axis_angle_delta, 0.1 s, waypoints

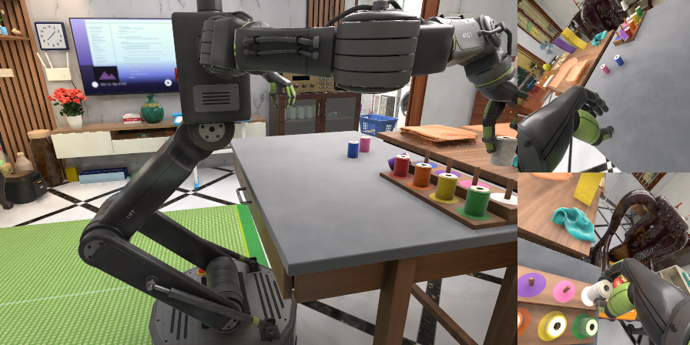R 567 -381 882, 1 0 -100, 96 -28 1, 30, tips 15 25 124, 24 70 125, 7 70 125, -10 43 56, -22 42 51. L 305 356 891, 7 -6 -100, -76 65 -9, 30, tips 15 -25 124, 21 -69 126, 4 -69 125, -12 -69 122, -28 -72 109. Base. Camera -14 -855 1041, 16 93 -33, 98 -18 -2

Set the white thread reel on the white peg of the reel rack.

right position: 0.6 -1.8 -0.7; rotation: -0.07 -0.20 -0.98 0.6; gripper: 1.5; thumb: 0.1 0.7 -0.1; index: -0.1 -0.4 -0.1; middle: 0.0 -0.3 -0.1; ring: 0.0 0.0 0.0; little: 0.1 -0.1 0.1
left position: 0.0 0.1 0.0; rotation: -0.46 0.29 -0.84 0.4; gripper: 3.0; thumb: 0.0 0.0 0.0; index: 0.0 0.1 0.0; middle: 0.0 0.1 0.0; ring: 0.0 0.1 0.0; little: 0.0 0.0 0.0
base: 0.1 0.0 0.0
